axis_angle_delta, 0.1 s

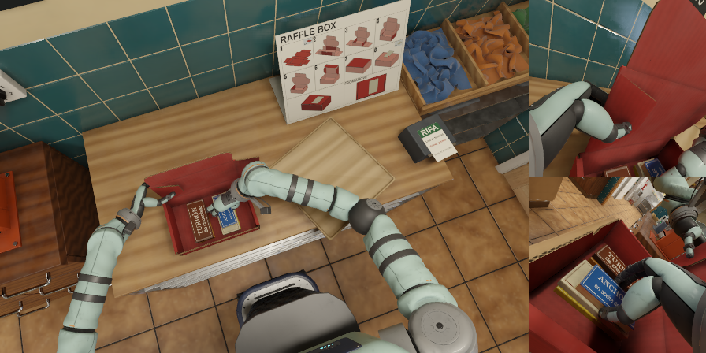R 473 75 46, 0 9 -100, 1 100 9, 41, tips 13 14 104, 18 66 105, 4 67 104. L 551 193 152, -1 -93 -37, -100 1 0, 5, tips 13 -27 103, 18 -44 104, 3 -45 104. Base. Camera 251 31 1010, 28 -10 -95, -33 -94 1

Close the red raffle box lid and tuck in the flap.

right position: 0.0 -0.1 -0.4; rotation: -0.66 0.03 0.75 0.4; gripper: 2.6; thumb: -0.1 2.6 -0.7; index: -0.1 -2.0 -0.5; middle: 0.0 -0.5 -0.1
left position: 0.0 0.1 -0.1; gripper: 0.0; thumb: 0.0 -0.5 -0.1; index: -0.1 0.5 -0.2; middle: 0.0 0.1 -0.1
base: 0.0 0.0 0.0
